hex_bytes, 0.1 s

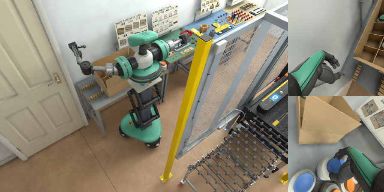R 108 1587 1860, 0 100 0, -99 0 17, 48, tips 15 15 124, 24 78 125, 6 78 125, -10 42 56, -22 42 51. L -642 1383 1603, 3 97 -26, 10 -26 -96, 17, tips 15 -31 124, 24 -62 125, 6 -63 125, -10 -40 66, -21 -39 59. Base. Camera 1765, 1 78 63, 100 -1 0

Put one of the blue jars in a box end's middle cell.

8288416F6800800800A7C800800800800800800800800800800800800800800800800800800800800800D23800800800800800800800800800800800800800800800800800800
